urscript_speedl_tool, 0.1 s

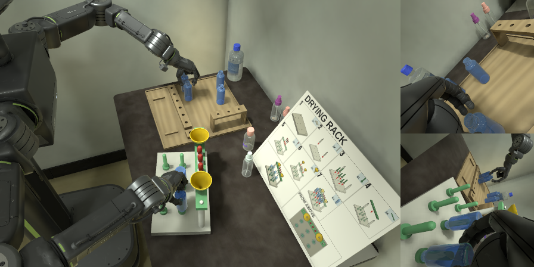R -66 762 452, 42 91 2, -2 -1 100, 28, tips 12 17 104, 20 57 106, 5 58 105, -9 35 51, -18 33 46. L -57 781 961, 0 100 0, -98 0 -20, 32, tips 12 -17 104, 20 -61 106, 5 -62 106, -8 -34 55, -18 -33 50. Base. Camera 875, -1 75 67, 100 1 0

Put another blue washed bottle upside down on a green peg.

speedl(in_tool([0.000, 0.000, 0.000, 0.00, 0.00, 0.00]), a=5) # right
rq_move(213) # right
set_thumb([-0.007, -0.031, 0.009]) # right
set_index([0.001, 0.013, 0.005]) # right
set_middle([0.001, 0.013, 0.003]) # right
set_ring([0.000, 0.000, 0.000]) # right
set_little([0.000, 0.000, 0.000]) # right
speedl(in_tool([0.000, 0.000, 0.000, 0.00, 0.00, 0.00]), a=5) # left
rq_move(175) # left
set_thumb([0.000, -0.040, 0.010]) # left
set_index([0.000, 0.061, 0.000]) # left
set_middle([0.000, 0.059, 0.000]) # left
set_ring([0.000, 0.000, 0.000]) # left
set_little([0.000, 0.000, 0.000]) # left
set_base([0.000, 0.000, 0.00])
